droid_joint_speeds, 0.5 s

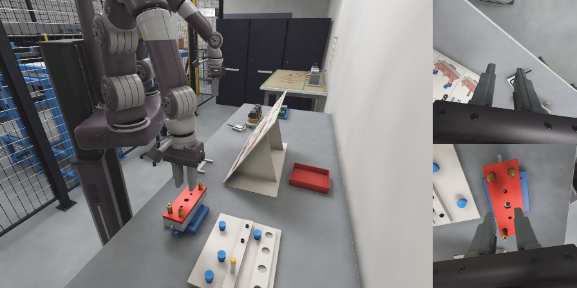R joints 52 8 29 121 0 22 -113, 234 -412 985, 1 -1 -100, -87 50 -1, 29. L joints -10 6 18 110 0 46 7, 385 134 1086, 0 0 -100, 5 100 0, 30. Torso joints 760. Base. Camera 247 -892 1353, 13 88 -47, 99 -14 0

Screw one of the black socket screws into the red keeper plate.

[-0.08, 0.50, -0.23, -0.69, -0.01, 0.41, -0.26, 0.75, 0.00, 0.00, 0.00, 0.00, 0.00, 0.00, 0.00, 0.69, 0.000, 0.000, 0.000, 0.000]
